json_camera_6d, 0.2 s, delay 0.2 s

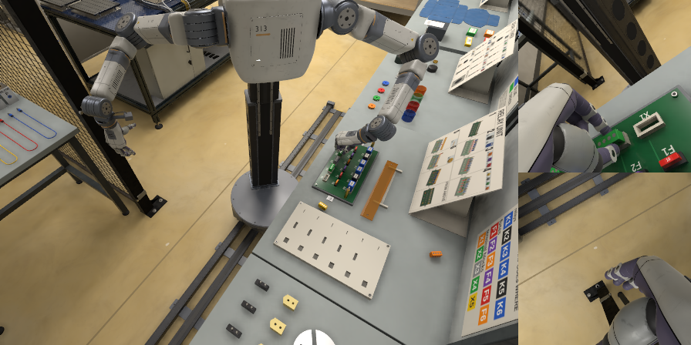R -526 -138 1166, 14 -9 99, -11 99 11, 96, tips 15 -12 123, 21 106 124, 4 106 125, -13 107 122, -28 104 102. L 348 -92 1185, -3 61 79, 86 42 -29, 2, tips 15 -34 124, 16 -57 125, 7 -45 63, -10 -43 56, -22 -42 51. Base. Camera 910, -2 -63 -78
{"right": {"position": [-0.526, -0.138, 1.166], "rotation": [0.984, 0.126, -0.129, -0.112, 0.988, 0.109], "gripper": 0.096, "thumb": [0.015, -0.012, 0.123], "index": [0.021, 0.106, 0.124], "middle": [0.004, 0.106, 0.125], "ring": [-0.013, 0.107, 0.122], "little": [-0.028, 0.104, 0.102]}, "left": {"position": [0.348, -0.092, 1.185], "rotation": [0.511, -0.673, 0.535, 0.859, 0.422, -0.290], "gripper": 0.002, "thumb": [0.015, -0.034, 0.124], "index": [0.016, -0.057, 0.125], "middle": [0.007, -0.045, 0.063], "ring": [-0.010, -0.043, 0.056], "little": [-0.022, -0.042, 0.051]}, "base": [0.000, 0.000, 0.000]}

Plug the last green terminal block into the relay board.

{"right": {"position": [-0.526, -0.138, 1.167], "rotation": [0.984, 0.126, -0.129, -0.112, 0.988, 0.109], "gripper": 0.096, "thumb": [0.015, -0.012, 0.123], "index": [0.021, 0.106, 0.124], "middle": [0.004, 0.106, 0.125], "ring": [-0.013, 0.107, 0.122], "little": [-0.028, 0.104, 0.102]}, "left": {"position": [0.348, -0.089, 1.188], "rotation": [0.511, -0.673, 0.535, 0.859, 0.422, -0.291], "gripper": 0.000, "thumb": [0.017, -0.053, 0.117], "index": [0.019, -0.039, 0.117], "middle": [0.007, -0.045, 0.063], "ring": [-0.010, -0.044, 0.055], "little": [-0.021, -0.042, 0.051]}, "base": [0.000, 0.000, 0.000]}
